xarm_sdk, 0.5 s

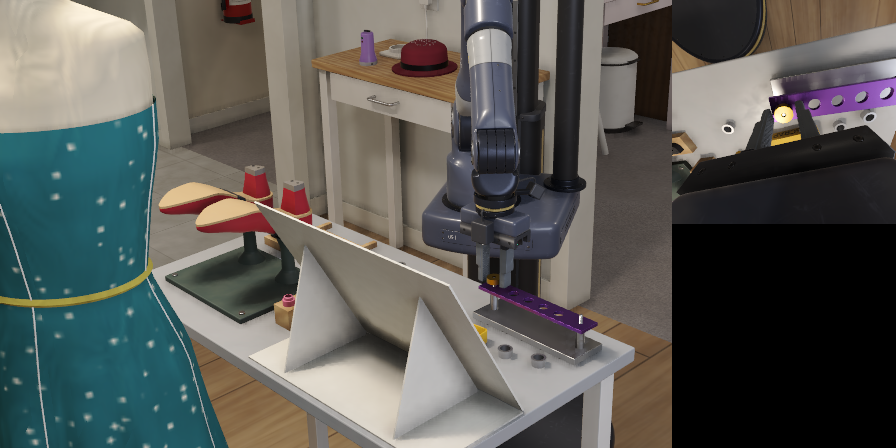R 476 125 876, 0 0 -100, 39 92 0, 33. Camera 2017 480 1663, -85 -35 -40, -36 93 -6
arm.set_servo_cartesian([476.3, 125.1, 875.5, -180.0, 0.1, 157.2])
arm.set_gripper_position(257)

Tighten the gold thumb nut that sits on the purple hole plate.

arm.set_servo_cartesian([475.8, 124.8, 875.3, -179.9, 0.0, 219.1])
